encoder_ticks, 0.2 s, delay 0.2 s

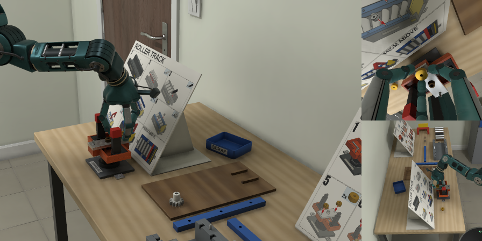R joints 68 23 74 37 -81 111, 307 -398 95, 0 0 -100, -100 1 0, 32, tips 0 -25 153, 21 12 152, -21 12 152. Torso joints 840. Base. Camera -606 -1254 646, 75 54 -38, 59 -81 1
2826,2305,2885,2468,1126,3314,32,0,-25,153,21,12,152,-21,12,152,840,0,0,2048

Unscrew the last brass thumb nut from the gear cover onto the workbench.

2826,2306,2883,2468,1125,3311,23,0,-20,153,17,9,153,-18,10,153,840,0,0,2048
